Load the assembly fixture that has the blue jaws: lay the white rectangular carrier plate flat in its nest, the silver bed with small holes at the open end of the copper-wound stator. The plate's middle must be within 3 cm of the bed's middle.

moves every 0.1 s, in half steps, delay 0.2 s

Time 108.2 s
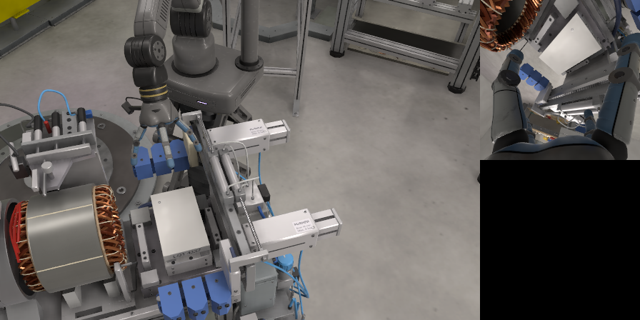C546 R457680432512590459596499528126t500427623i596500609m500573623r410500614e461602518

hold
hold
hold
hold
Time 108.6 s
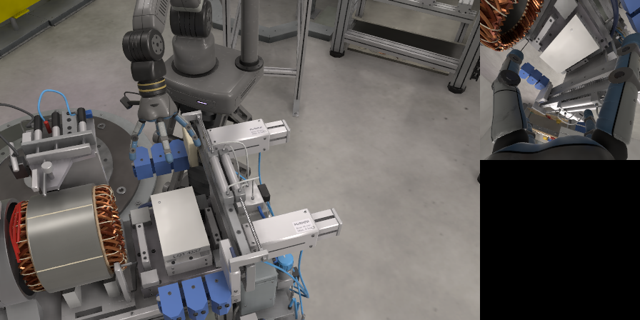C546 R457679432513591459596499528126t500427623i596500609m500573623r410500614e460602518

hold
hold
hold
hold
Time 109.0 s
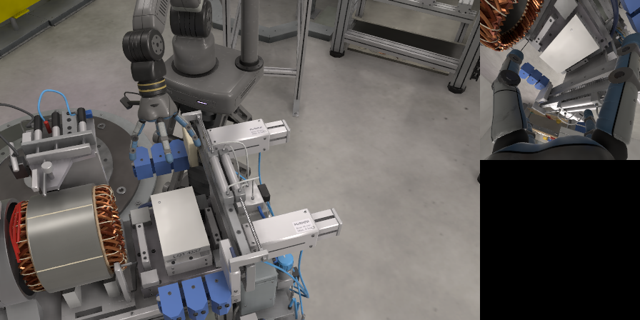C546 R457679432513591459596499528126t500427623i596500609m500573623r410500614e461602518

hold
hold
hold
hold
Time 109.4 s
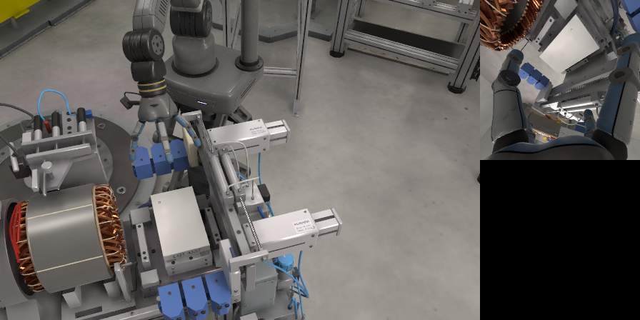C546 R457679432513591459596499528126t500427623i596500609m500573623r410500614e460602518

done
